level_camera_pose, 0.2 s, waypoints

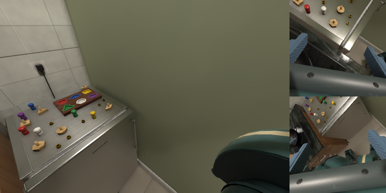R 144 -105 157, -54 74 41, 83 40 38, 110. L -527 197 80, 18 70 69, 97 0 -26, 110. Base. Head -26 34. Camera 475, 0 56 83, 100 0 0
R536474289446574541583540538110 L368549270518570569597500474110 B500500500 E500500

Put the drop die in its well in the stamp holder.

L368549270518570569597500475110 B507475449
